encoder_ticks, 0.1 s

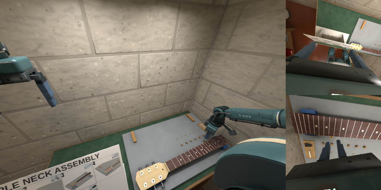R joints 20 90 -54 87 -86 56 -23, 314 -574 89, 0 2 -100, -31 95 1, 22. L joints 122 42 -92 99 117 -106 60, 414 184 488, 0 0 -100, 0 -100 0, 110. Torso joints 483. Base. Head -22 32. Camera 112 -34 650, 79 -32 -53, -37 -93 0
2273,3073,1434,3033,1064,2682,1785,22,3441,2529,1006,3170,3384,843,2730,110,483,0,0,2048,1798,2413

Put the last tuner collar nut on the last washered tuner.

2270,3055,1432,3004,1062,2677,1762,22,3441,2529,1006,3170,3384,843,2730,110,483,0,0,2048,1798,2413
